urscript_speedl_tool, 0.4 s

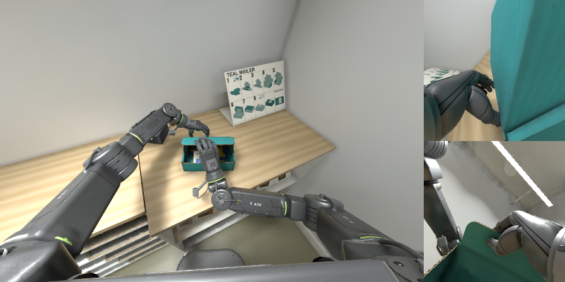R -49 385 336, -40 5 91, -1 -100 6, 0, tips 15 35 102, 19 45 105, 4 43 104, -12 41 103, -23 44 93. L -59 521 490, 20 98 2, -97 21 -11, 59, tips 12 -4 104, 17 -75 105, 3 -75 105, -11 -75 102, -23 -76 91. Base. Head -3 48. Camera 1443, 0 75 67, 100 0 0

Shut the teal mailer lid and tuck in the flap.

speedl(in_tool([-0.008, 0.017, 0.019, -0.07, -0.01, -0.05]), a=5) # right
rq_move(255) # right
set_thumb([0.000, 0.000, 0.000]) # right
set_index([0.000, 0.000, 0.000]) # right
set_middle([0.000, 0.000, 0.000]) # right
set_ring([0.000, 0.000, 0.000]) # right
set_little([0.000, 0.000, 0.000]) # right
speedl(in_tool([0.000, 0.000, 0.000, 0.00, 0.00, 0.00]), a=5) # left
rq_move(71) # left
set_thumb([0.003, 0.000, -0.002]) # left
set_index([0.000, 0.000, 0.000]) # left
set_middle([0.000, 0.000, 0.000]) # left
set_ring([0.000, 0.000, 0.000]) # left
set_little([0.000, 0.000, 0.000]) # left
set_base([0.000, 0.000, 0.000])
set_head([0.00, 0.00])
